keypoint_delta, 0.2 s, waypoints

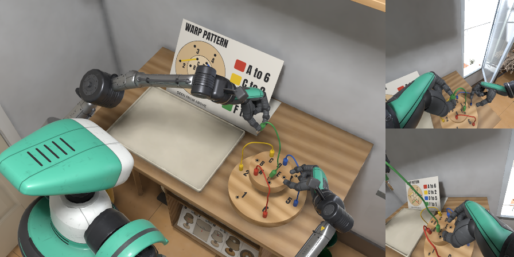R 227 1116 642, -64 62 44, 56 -1 83, 12, tips 15 27 125, 15 66 126, 7 44 74, -10 41 66, -21 39 60. L 136 946 707, 32 88 -34, -72 0 -69, 2, tips 15 -35 124, 16 -59 125, 7 -45 62, -10 -43 56, -22 -42 51. Base. Camera 1356, -4 80 59, 100 5 0

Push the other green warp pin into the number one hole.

R500500500497500496502500504t500500500i500500500m500499499r500500500l500500500 L501500500504498500498498494t501491497i502510497m500501501r500500500l501501501 B500500500
